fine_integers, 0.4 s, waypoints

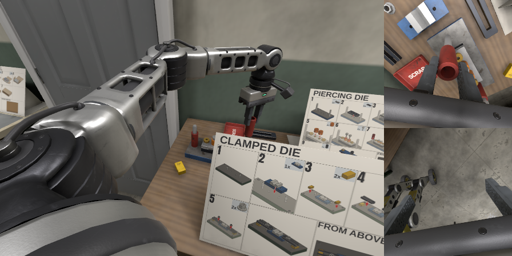R 305 -461 369, 0 0 -100, 0 -100 0, 110. L 565 327 200, 0 0 -100, -98 21 0, 29. Base. Head 52 36. Camera 94 69 520, 50 64 -58, 79 -62 0
30486,-46106,36929,31415,-4,-3,11000,56504,32710,20024,19770,-24355,25,2945,0,0,0,9040,6209

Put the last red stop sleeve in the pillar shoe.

30471,-46116,36930,31416,-1,1,11000,56417,32686,19172,19770,-24362,25,46,1,-3,-4,9027,6207
